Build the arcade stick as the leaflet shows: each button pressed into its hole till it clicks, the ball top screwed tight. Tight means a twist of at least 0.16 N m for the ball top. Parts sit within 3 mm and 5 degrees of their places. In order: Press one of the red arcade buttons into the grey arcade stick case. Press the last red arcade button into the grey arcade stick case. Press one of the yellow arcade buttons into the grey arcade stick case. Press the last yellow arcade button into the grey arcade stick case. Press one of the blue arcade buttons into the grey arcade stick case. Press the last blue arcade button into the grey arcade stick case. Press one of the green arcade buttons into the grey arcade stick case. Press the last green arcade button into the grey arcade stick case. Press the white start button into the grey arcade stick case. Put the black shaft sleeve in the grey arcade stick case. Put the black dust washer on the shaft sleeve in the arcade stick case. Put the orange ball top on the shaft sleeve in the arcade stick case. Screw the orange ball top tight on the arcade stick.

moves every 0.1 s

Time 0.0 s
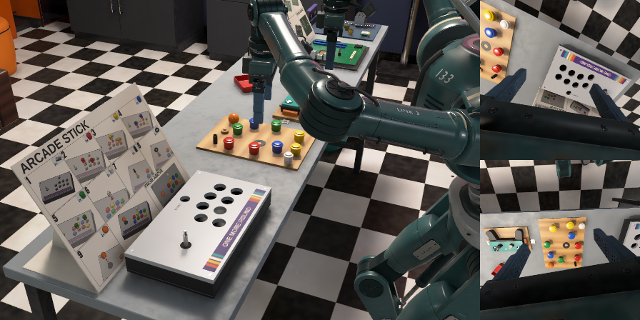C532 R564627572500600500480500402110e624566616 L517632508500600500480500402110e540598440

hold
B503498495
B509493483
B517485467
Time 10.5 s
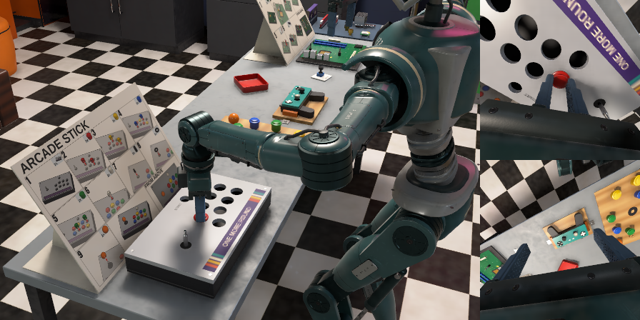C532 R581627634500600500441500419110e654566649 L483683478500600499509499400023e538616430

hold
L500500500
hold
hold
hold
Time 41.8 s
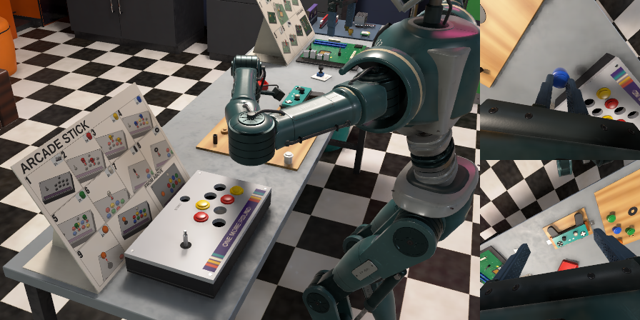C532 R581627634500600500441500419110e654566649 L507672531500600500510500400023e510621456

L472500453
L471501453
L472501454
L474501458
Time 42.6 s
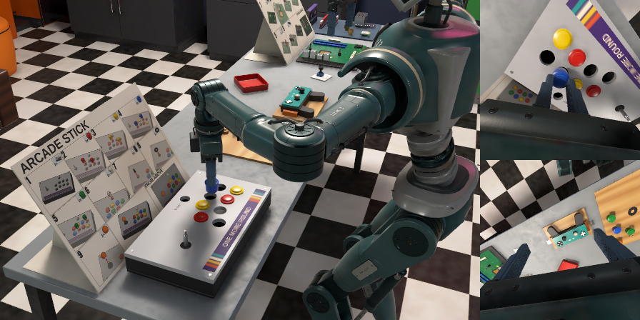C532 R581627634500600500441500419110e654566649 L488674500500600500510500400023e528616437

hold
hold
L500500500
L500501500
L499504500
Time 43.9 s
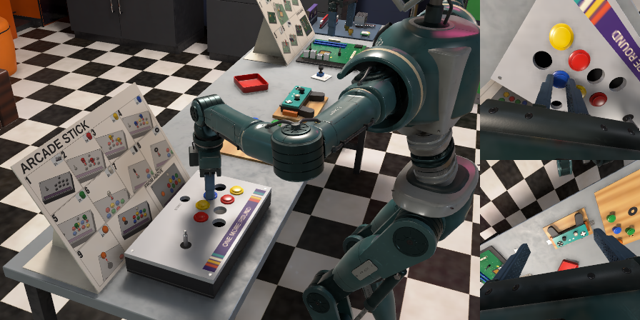C532 R581627634500600500441500419110e654566649 L487683499500600499510500400023e527617438

L500500500
L500499500
hold
hold
L500499501500500500515
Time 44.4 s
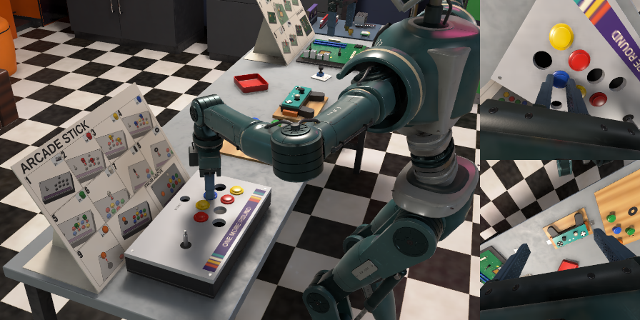C532 R581627634500600500441500419110e654566649 L487683499500600500510500400023e527617437

L500499501500500500507
hold
hold
L501493502
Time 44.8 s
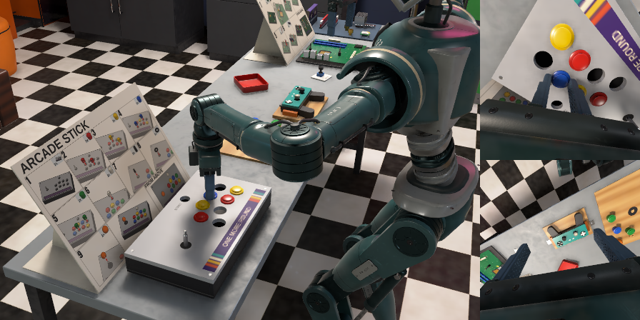C532 R581627634500600500441500419110e654566649 L487683500500600500510500400030e527617438

L502482507
L505479521500500500509
L509486539
L512495551e469508528
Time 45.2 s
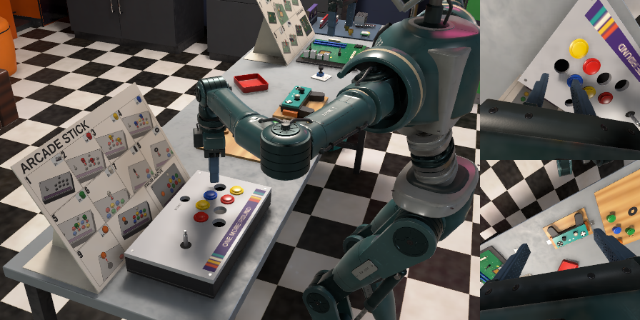C532 R581627634500600500441500419110e654566649 L490676511500600500510500400039e523618441

L513499556
L514500557
L516501557
L516501557
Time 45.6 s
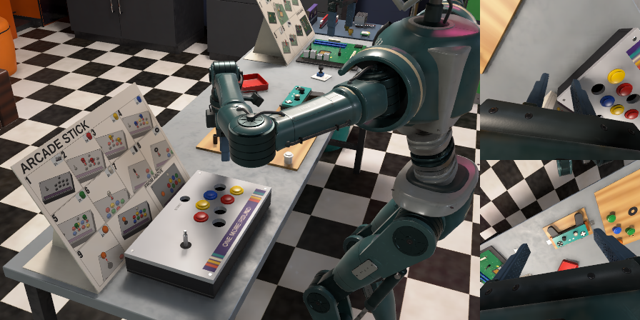C532 R581627634500600500441500419110e654566649 L495676532500600499510499400039e509623458

L516502557e475507552
L516502557
L516500556
L516500556
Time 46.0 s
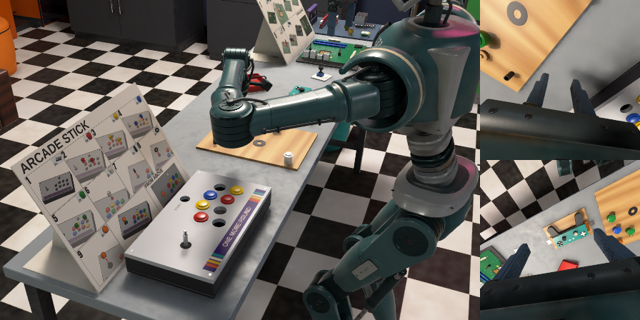C532 R581627634500600500441500419110e654566649 L503676558500600499510499401039e500626481

L515501555
L515502555
L515501555
L516501556
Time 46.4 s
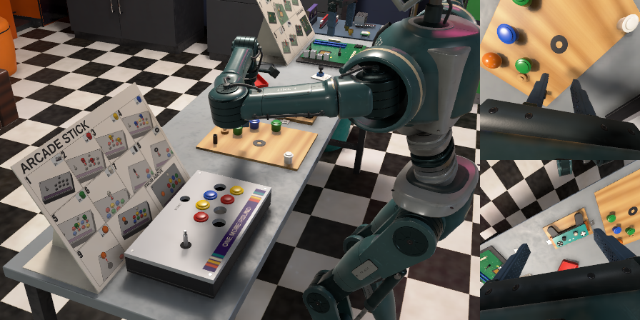C532 R581627634500600500441500419110e654566649 L509677582500600499510499401039e499627505

L516502557
L514506554
L512513548
L509517537
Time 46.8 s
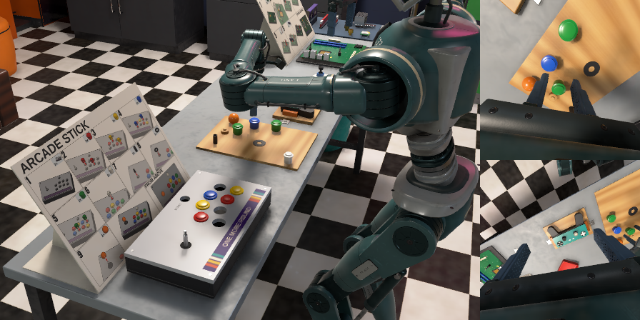C532 R581627634500600500441500419110e654566649 L516680603500600499510499401039e504628527

L506516525
L502512513
hold
hold
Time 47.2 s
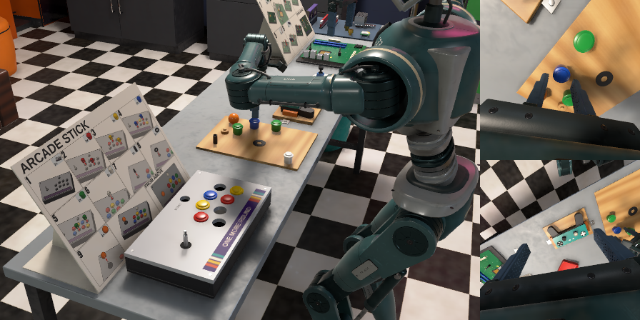C532 R581627634500600500441500419110e654566649 L517684608500600499510499400039e507630534

L500500500
hold
L501503500
L501509498
L501513497
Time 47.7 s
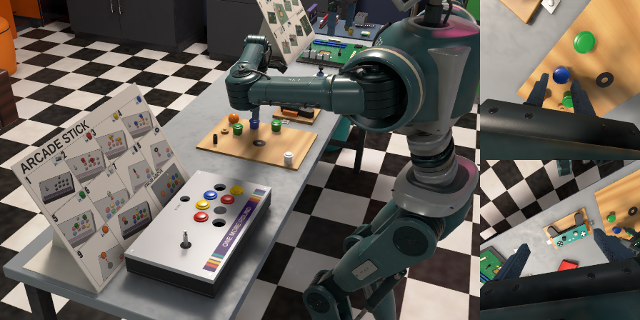C532 R581627634500600500441500419110e654566649 L517686608500600500510500400039e507631534

L500512498
L500508499
hold
hold
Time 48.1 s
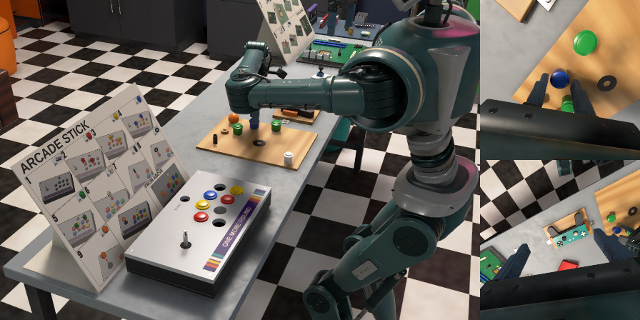C532 R581627634500600500441500419110e654566649 L517689607500600500510500400039e507633533

L500500500500500500461
hold
hold
hold
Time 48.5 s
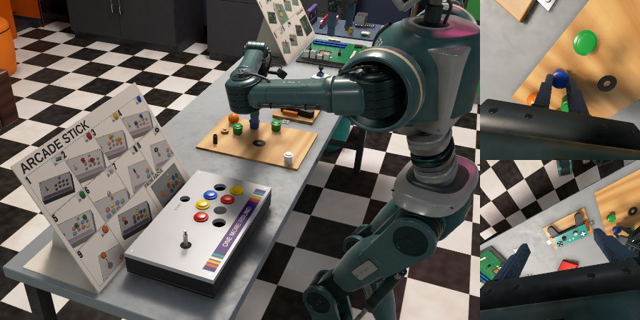C532 R581627634500600500441500419110e654566649 L517689607500600500510500400025e507633533

hold
hold
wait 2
L501487499
L501474497
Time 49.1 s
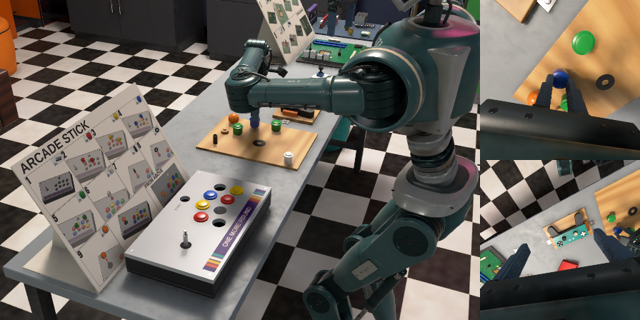C532 R581627634500600500441500419110e654566649 L517686607500600500510500400023e507632533

L498462489
L495460478
L493471463
L492486451
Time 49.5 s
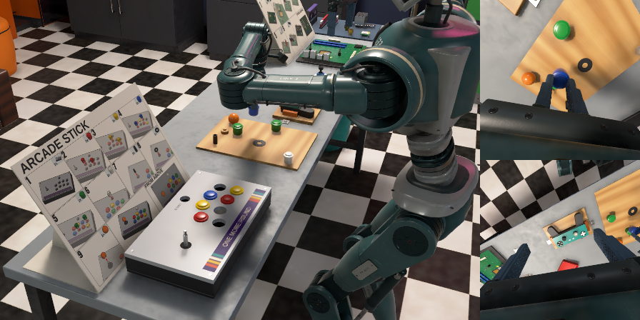C532 R581627634500600500441500419110e654566649 L515673596500600500510500400023e502626525

L491496445
L491499444
L491501444
L490502444
